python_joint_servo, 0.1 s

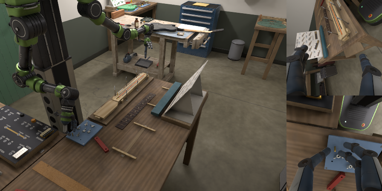R joints -4 -33 127 -39 -86 -101, 269 -276 911, 0 0 -100, -26 96 0, 24, tips 0 -17 145, 12 31 147, -12 16 147. L joints 80 46 46 7 -112 -127, 262 714 1049, 47 -71 -52, -47 30 -83, 126, tips 0 75 145, 12 -74 147, -12 -74 147. Torso joints 744. Base. Camera 1050 -846 1787, -38 73 -57, 88 48 2
right.servo_j([-0.071, -0.579, 2.211, -0.687, -1.493, -1.759])
right.gripper.move(0.024)
right.move_thumb(0.000, -0.017, 0.145)
right.move_index(0.012, 0.031, 0.147)
right.move_middle(-0.012, 0.016, 0.147)
left.servo_j([1.397, 0.805, 0.796, 0.124, -1.947, -2.209])
left.gripper.move(0.126)
left.move_thumb(0.000, 0.075, 0.145)
left.move_index(0.012, -0.074, 0.147)
left.move_middle(-0.012, -0.074, 0.147)
torso.move(0.744)
base.move(0.000, 0.000, 0.000)

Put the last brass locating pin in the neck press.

right.servo_j([-0.068, -0.576, 2.175, -0.689, -1.467, -1.740])
right.move_index(0.012, 0.032, 0.147)
right.move_middle(-0.012, 0.016, 0.146)
